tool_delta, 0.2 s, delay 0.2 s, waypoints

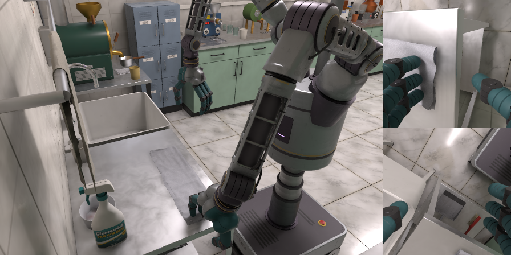R -5 704 1419, 0 100 0, 86 0 -51, 150, tips 0 -90 232, 37 88 235, 0 88 235, -37 88 235. L 61 832 682, -18 91 37, 39 41 -82, 94, tips 0 62 232, 37 -61 235, 0 -60 235, -37 -60 235. Camera 1695, 0 52 86, 100 0 0

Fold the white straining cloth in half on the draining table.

R500500500500500500501t500499501i500500500m500500500r500500500 L500504500502500500490t500494500i500505500m500505500r500505500
